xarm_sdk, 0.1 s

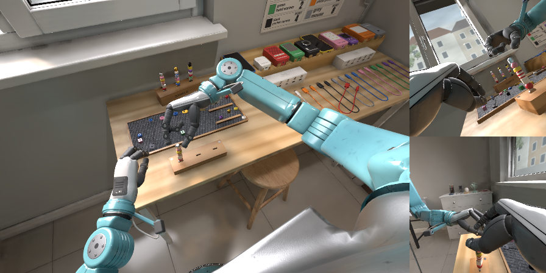R 448 -114 125, -59 55 -60, 50 83 27, 14, tips 15 26 125, 15 67 126, 6 44 74. L 485 -27 59, 64 -49 -59, -60 15 -78, 2, tips 15 -38 124, 21 -55 125, 4 -56 125. Base. Camera 166 -36 523, 52 -29 -80, -49 -87 0
right.set_servo_cartesian([448.4, -114.5, 124.9, 155.9, -49.0, 167.7])
right.set_gripper_position(126)
right.move_thumb(15.3, 26.3, 124.6)
right.move_index(15.3, 67.0, 125.6)
right.move_middle(6.5, 44.0, 74.5)
left.set_servo_cartesian([484.5, -26.5, 59.4, -126.8, -11.6, -118.6])
left.set_gripper_position(20)
left.move_thumb(14.9, -38.2, 124.2)
left.move_index(21.0, -55.3, 125.3)
left.move_middle(4.2, -55.6, 125.4)
base.move(0.0, 0.0, 0.0)

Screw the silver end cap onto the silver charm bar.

right.set_servo_cartesian([448.8, -113.7, 127.6, 157.0, -42.4, 173.4])
right.move_thumb(15.4, 26.7, 124.5)
right.move_index(15.4, 67.2, 125.4)
right.move_middle(6.5, 43.9, 74.5)
left.set_gripper_position(21)
left.move_thumb(14.6, -38.5, 124.3)
left.move_index(21.0, -55.5, 125.4)
left.move_middle(4.3, -55.9, 124.9)
base.move(0.1, -0.2, 0.0)
